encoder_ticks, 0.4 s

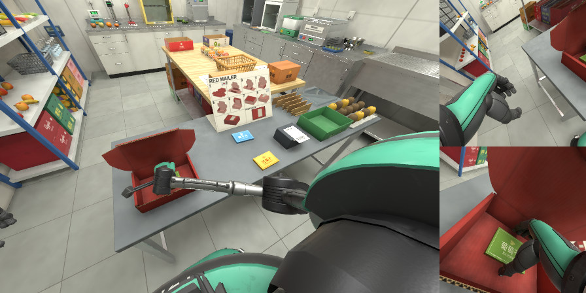R joints 32 16 -61 94 -5 -76 65, 481 5 27, 9 -1 -100, 100 -4 9, 91, tips 15 -6 124, 21 100 125, 4 100 125, -13 101 121, -27 97 106. L joints -34 68 33 121 69 -55 23, 411 371 182, -2 -19 -98, -100 0 2, 36, tips 15 -21 124, 21 -72 125, 4 -73 125, -13 -73 122, -27 -75 110. Torso joints 313. Base. Head -28 44. Camera 98 -38 589, 60 -33 -73, -46 -89 3
2414,2234,1355,3122,1993,1188,2785,91,15,-6,124,21,100,125,4,100,125,-13,101,121,-27,97,106,1656,2825,2419,3427,2834,1417,2305,36,15,-21,124,21,-72,125,4,-73,125,-13,-73,122,-27,-75,110,313,0,0,2048,1734,2547

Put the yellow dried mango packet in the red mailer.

2425,2250,1383,3229,2017,1093,2749,91,15,-6,124,21,99,125,4,100,125,-13,101,121,-27,100,105,1656,2826,2419,3427,2834,1417,2305,36,15,-21,124,21,-72,125,4,-72,126,-14,-74,122,-27,-75,110,313,0,0,2048,1735,2547
